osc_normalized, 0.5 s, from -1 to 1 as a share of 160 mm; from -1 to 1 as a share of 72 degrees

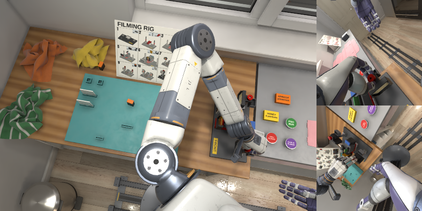R 364 -128 278, -47 88 4, 19 15 -97, 96, tips 15 -12 123, 21 106 124, 4 106 125, -13 107 122, -28 104 102. L 397 46 165, 0 1 -100, -48 88 1, 16, tips 16 -30 124, 24 -62 125, 6 -60 126, -10 -40 59, -21 -40 54. Base. Camera 38 188 1139, 21 23 -95, 74 -68 0

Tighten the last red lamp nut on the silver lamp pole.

[0.000, 0.000, 0.000, 0.000, 0.000, 0.000, -1.00, 0.000, 0.000, 0.000, 0.000, 0.000, 0.000, 0.000, 0.000, 0.000, 0.000, 0.000, 0.000, 0.000, 0.000, 0.000, 0.004, 0.004, 0.004, -0.003, 0.000, -0.137, 0.97, -0.009, 0.035, 0.014, 0.004, -0.020, 0.005, -0.001, -0.015, 0.007, 0.001, -0.010, -0.017, -0.004, -0.010, -0.018, 0.000, 0.000, 0.000]
